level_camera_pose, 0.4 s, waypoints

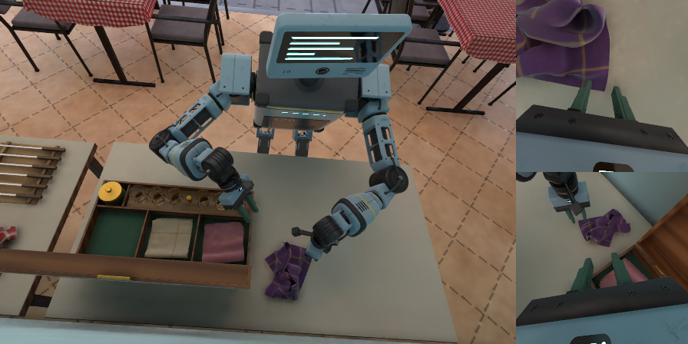R 29 818 318, 50 75 -44, -48 -18 -86, 34. L 256 989 249, -2 100 -3, 47 4 88, 38. Base. Camera 1022, 5 86 50, 100 -6 0
R507704329550575456452482414034 L564747312498600497547504588038 B500500500

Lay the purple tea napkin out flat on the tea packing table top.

R505703329553571454448484416034 L564749312498600496546504589038
